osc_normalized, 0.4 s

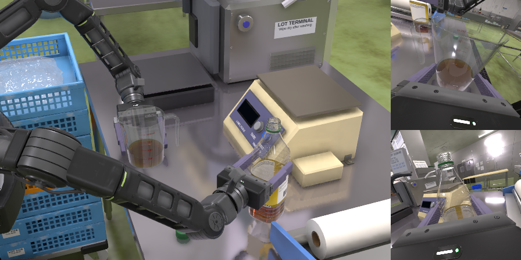R 743 -327 158, 84 55 1, 55 -84 0, 79. L 509 6 35, -5 -90 -43, -100 5 0, 110. Camera 270 -1213 895, 26 80 -55, 95 -32 -1

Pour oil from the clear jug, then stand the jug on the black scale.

[0.000, 0.000, 0.000, 0.000, 0.000, 0.000, -0.37, 0.001, -0.011, -0.005, 0.010, -0.006, -0.001, -0.27]
